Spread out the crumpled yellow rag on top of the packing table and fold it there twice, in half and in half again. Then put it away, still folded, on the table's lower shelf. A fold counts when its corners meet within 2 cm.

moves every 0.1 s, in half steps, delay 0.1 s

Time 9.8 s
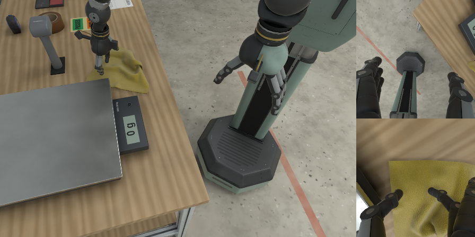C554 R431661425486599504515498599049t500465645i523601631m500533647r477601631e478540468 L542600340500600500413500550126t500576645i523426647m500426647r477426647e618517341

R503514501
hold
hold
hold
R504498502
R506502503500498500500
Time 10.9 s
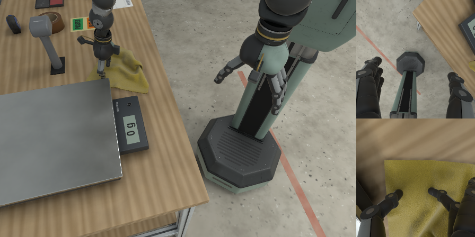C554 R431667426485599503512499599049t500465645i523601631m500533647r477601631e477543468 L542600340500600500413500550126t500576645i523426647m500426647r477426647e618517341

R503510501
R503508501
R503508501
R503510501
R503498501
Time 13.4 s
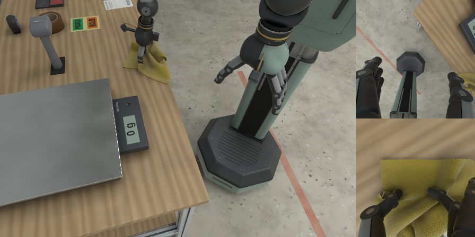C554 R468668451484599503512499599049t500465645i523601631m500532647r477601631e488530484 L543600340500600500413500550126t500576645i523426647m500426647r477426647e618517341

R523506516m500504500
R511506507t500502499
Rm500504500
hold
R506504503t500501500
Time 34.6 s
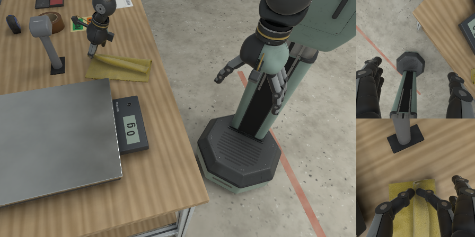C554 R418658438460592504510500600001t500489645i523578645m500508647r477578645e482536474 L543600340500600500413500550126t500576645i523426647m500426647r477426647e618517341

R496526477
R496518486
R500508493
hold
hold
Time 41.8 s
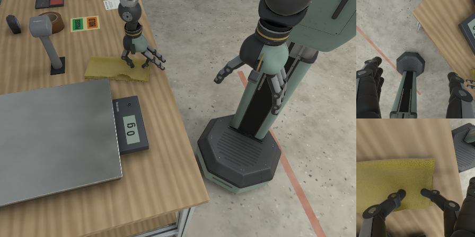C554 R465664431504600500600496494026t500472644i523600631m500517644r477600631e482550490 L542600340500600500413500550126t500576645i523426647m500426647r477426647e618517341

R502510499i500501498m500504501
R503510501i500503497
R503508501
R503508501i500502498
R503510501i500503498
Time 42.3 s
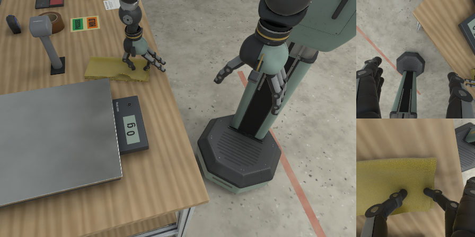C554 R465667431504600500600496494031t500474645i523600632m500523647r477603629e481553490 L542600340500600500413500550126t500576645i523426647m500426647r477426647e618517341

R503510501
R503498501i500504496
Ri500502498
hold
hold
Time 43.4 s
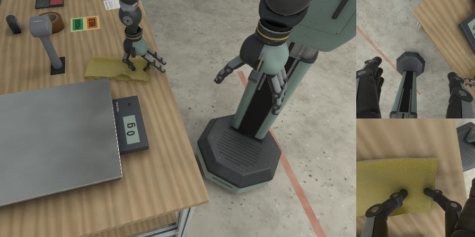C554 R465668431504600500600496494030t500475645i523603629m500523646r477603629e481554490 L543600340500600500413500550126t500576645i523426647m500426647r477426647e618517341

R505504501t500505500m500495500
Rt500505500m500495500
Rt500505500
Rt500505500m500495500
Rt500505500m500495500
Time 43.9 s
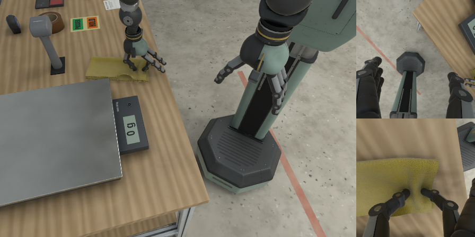C554 R465668431503600500600497494018t500481645i523603629m500517646r477603629e481554490 L543600340500600500413500550126t500576645i523426647m500426647r477426647e618517341

Rt500505500m500495500
Rt500505500m500495500
Rt500505500m500495500
Rt500505500m500494500
Rt500505500m500494500
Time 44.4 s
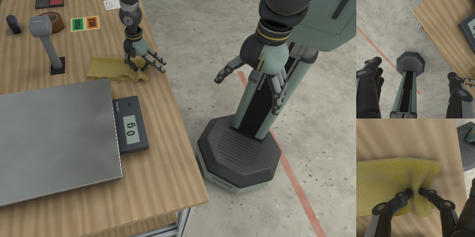C554 R465668431503600500600497494010t500486645i523603629m500513647r477603629e481554490 L543600340500600500413500550126t500576645i523426647m500426647r477426647e618517341

Rt500501500m500498499
Rt500506498i500498502m500490496r500498501
Rt500511495i500494505m500483492r500495504
Rt500514494m500478490r500494505
Ri500494505r500494505
R504502502i500494505r500494505
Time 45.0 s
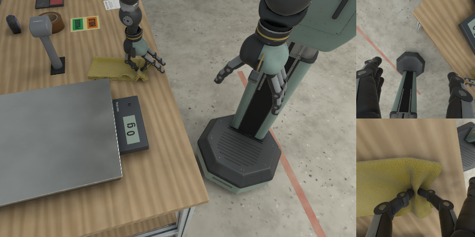C554 R465668431503600500600497494004t500489645i523599632m500511647r477599632e481554490 L542600340500600500413500550126t500576645i523426647m500426647r477426647e618517341

Ri500494505r500494505
Ri500493505r500493505
Ri500493505r500493504
R501496502i500496503r500495503
R497488502503500505500i500496502r500495503
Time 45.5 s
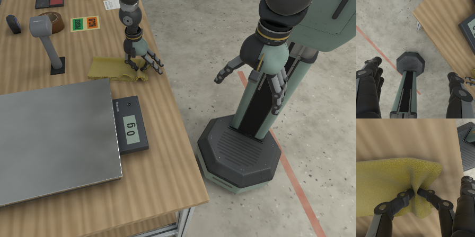C554 R465668431504600500600496494004t500489645i523590639m500510646r477589640e481554490 L543600340500600500413500550126t500576645i523426647m500426647r477426647e618517341

R489480502505500513500i500499500r500493504
R476464502507500517500r500494503
R462450502507500517500i500497502
R446450504506500515500i500494503r500497501
R438458504505500513500r500497501
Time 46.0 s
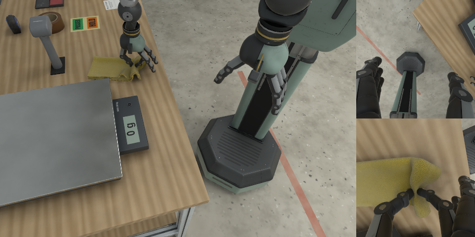C554 R459661431493600504600507495003t500488645i523587641m500510646r477581644e481551489 L542600340500600500413500550126t500576645i523426647m500426647r477426647e618517341

R431474505504500511500i500498501r500497501
R429488505504500511500i500497501
R440498505503500510500i500497501
R458504504502500508500i500497501
R480502502i500498501
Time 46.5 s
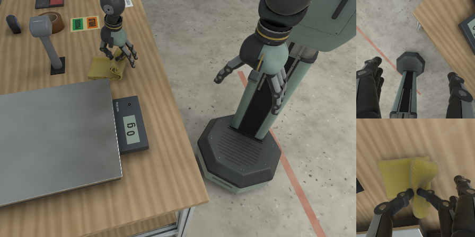C554 R440655432483598508598517495003t500488645i523580644m500509646r477578645e480552486 L542600340500600500413500550126t500576645i523426647m500426647r477426647e618517341

R497500502
hold
hold
R503498501501500502500
hold
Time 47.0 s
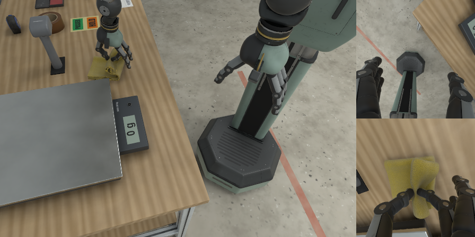C554 R437656432481598509598519495003t500488645i523578645m500509646r477578645e479553485 L543600340500600500413500550126t500576645i523426647m500426647r477426647e619517341

R497500502
R488504503498500501500
R479512503
R473520505
R476520502
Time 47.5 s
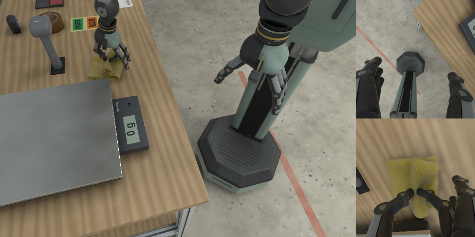C554 R434658432481598509598520495003t500488645i523578645m500509646r477578645e478555484 L543600340500600500413500550126t500576645i523426647m500426647r477426647e618517341

R485514502
R495506503
hold
hold
hold
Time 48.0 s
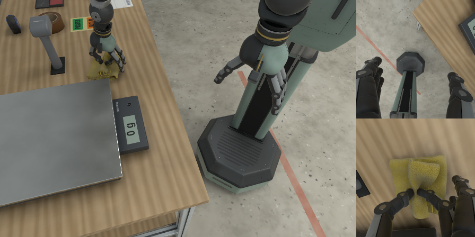C554 R430662432481598509598520495003t500488645i523578645m500509646r477578645e477557483 L542600340500600500413500550126t500576645i523426647m500426647r477426647e618517341

hold
Rt500505497i500505497m500490495r500505498
R503496501t500488500i500514492m500510500r500516491
Rt500474500i500520488m500526500r500518489
Rt500472500i500517489m500529500r500520487
Ri500513490r500513490
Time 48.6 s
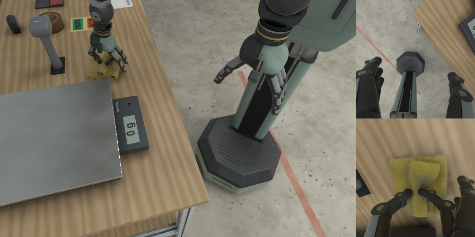C554 R429662432481598509598520495028t500475645i523593637m500522646r477592637e477557483 L542600340500600500413500550126t500576645i523426647m500426647r477426647e618517341

Rt500489499m500515499r500507494
Ri500503498m500510500r500503497
Rt500499500m500507500
Ri500504496
R504494502m500502500
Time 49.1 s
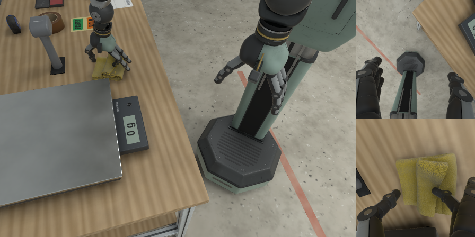C554 R429662432481598509598520495063t500460645i523599632m500541646r477602629e477557483 L542600340500600500413500550126t500576645i523426647m500426647r477426647e618517341

R504478502
R505460501500498500500m500500501
R508452502503488501500m500498501
R511454503504474500500m500496500
R515470503508458498500m500496500
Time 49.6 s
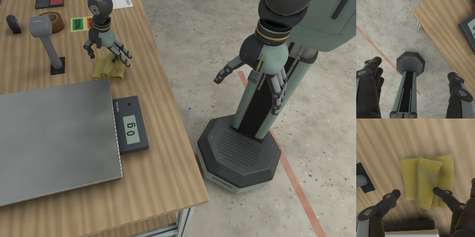C554 R430655432480598508598520499065t500460645i523602629m500542647r477602629e478554484 L542600340500600500413500550126t500576645i523426647m500426647r477426647e618517341

R517488502510448497500
R517496502511444498500
R517498502511442498500m500499500
R519498501510442497500
R519496501510444497500
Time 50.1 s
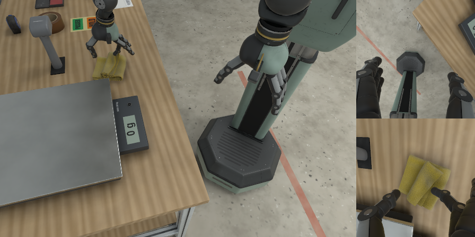C554 R433652432478597507587516546061t500460645i523602629m500539647r477602629e481547485 L542600340500600500413500550126t500576645i523426647m500426647r477426647e618517341

R519496501511444498500
R519496501511444498500
R519496501511442498500
R518496499510442497500
R519498501510444497500
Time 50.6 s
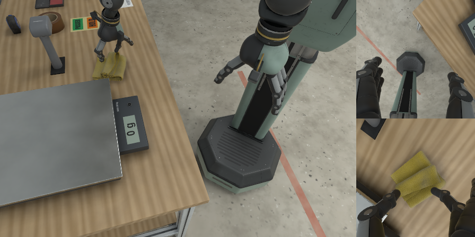C554 R438651432478597504551508585061t500460645i523602629m500538647r477602629e483541485 L542600340500600500413500550126t500576645i523426647m500426647r477426647e618517341

R517498502510446497500
R517506502510454497500
R514518501506464499500
R510526501504478500500
R507528500
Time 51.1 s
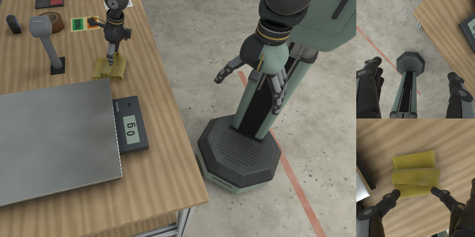C554 R442654432479598502506499600061t500460645i523602629m500538647r477602629e484539484 L543600340500600500413500550126t500576645i523426647m500426647r477426647e618517341

R503516501
R504504502
hold
hold
R516500500t500499500m500501500
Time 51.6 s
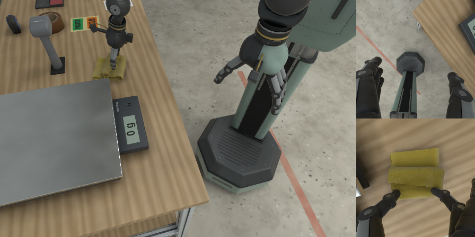C554 R442657432479598502504499600061t500460645i523602629m500538647r477602629e483541484 L542600340500600500413500550126t500576645i523426647m500426647r477426647e618517341

R528504500t500495500m500505500
R532514502t500492500m500508500
R527524503498498501500t500492500m500508500
R513530502
R498528501
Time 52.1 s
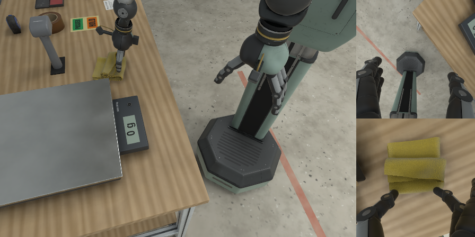C554 R448661432479598502504499600072t500454645i523602629m500545647r477602629e483542485 L543600340500600500413500550126t500576645i523426647m500426647r477426647e618517341

R488514503
R482498501
R480484502
R480480502
R482476501
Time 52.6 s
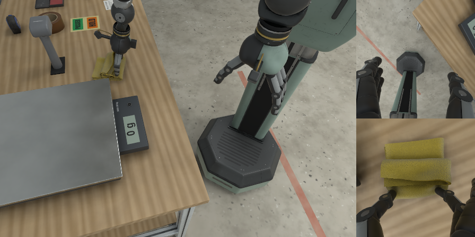C554 R444664432479598501503499600077t500452645i523602629m500547647r477602629e482545484 L542600340500600500413500550126t500576645i523426647m500426647r477426647e618517341

R482474501
R476474502
R470478504
R463486503
R457496502
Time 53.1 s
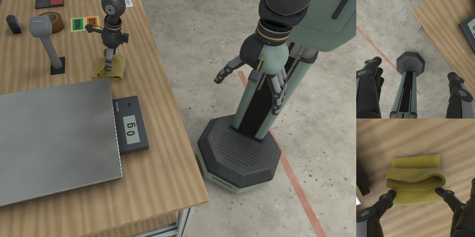C554 R437658432479598501503499600077t500452645i523602629m500547647r477602629e482542484 L543600340500600500413500550126t500576645i523426647m500426647r477426647e618517341

R455506503500500504500
R455514503501500509500
R466522501502500511500
R478526501500500512500
R489524502499500505500
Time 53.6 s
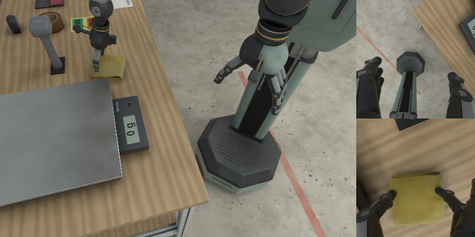C554 R425661433474597502503499600077t500452645i523602629m500547647r477602629e479547481 L542600340500600500413500550126t500576645i523426647m500426647r477426647e618517341

R498514504
R505486501501500497500
R509458499
R511450498499500498500
R513462502
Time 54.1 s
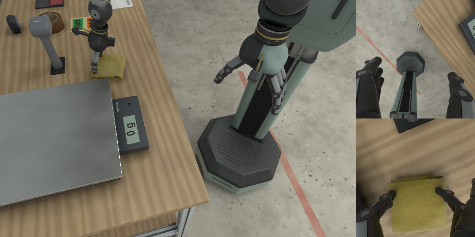C554 R423661433473596502503499600078t500451645i523602629m500547647r477602629e479548481 L542600340500600500413500550126t500576645i523426647m500426647r477426647e619517341

R506480503
R504492502
hold
hold
R519500501501500495500t500502500m500498500
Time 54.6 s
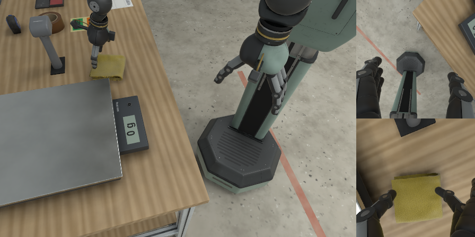C554 R425656433474597502503499600078t500451645i523602629m500547647r477602629e481544482 L542600340500600500413500550126t500576645i523426647m500426647r477426647e618517341

R534504499503498489500t500506500m500495500
R540512497504496486500t500509500m500491500
R537520499504496486500t500511500m500489500
R523522500t500509500m500488500
R510516501501500497500t500505500m500495500
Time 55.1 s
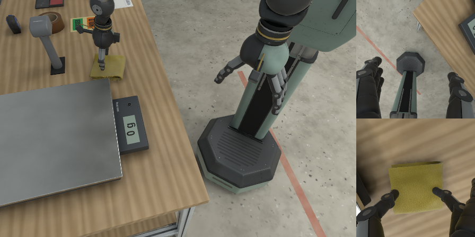C554 R432659432483598504501497600064t500458645i523602629m500540647r477602629e480545480 L543600340500600500413500550126t500576645i523426647m500426647r477426647e618517341

R504506502t500504500m500495500
R504500502t500505500m500497500
Rt500504499i500499501m500494499r500500501
Rt500501500i500501500m500499500r500501500
Rt500502500m500498500
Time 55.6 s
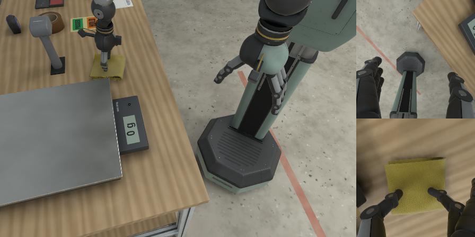C554 R433662432484599504501496600048t500466645i523602629m500531647r477603629e479547480 L542600340500600500413500550126t500576645i523426647m500426647r477426647e618517341

R502502503499500503500m500501500
R504508502500502507500
R505508501499502510500m500501500
R505508501498502508500
R504508502500502507500
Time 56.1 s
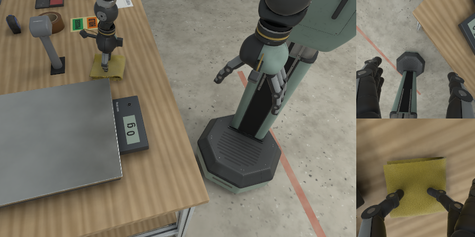C554 R433663432480598504502497600045t500467645i523603629m500531646r477603629e479547481 L542600340500600500413500550126t500576645i523426647m500426647r477426647e618517341

R504508502500502507500
R503508501
R503508501
R504510502
R503510501
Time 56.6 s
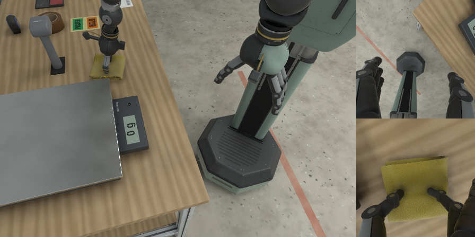C554 R433666433476597503503497600045t500468645i523603629m500531646r477603629e479549481 L543600340500600500413500550126t500576645i523426647m500426647r477426647e618517341

R503512501
R504498502t500499500
hold
R502500503t500498500
hold
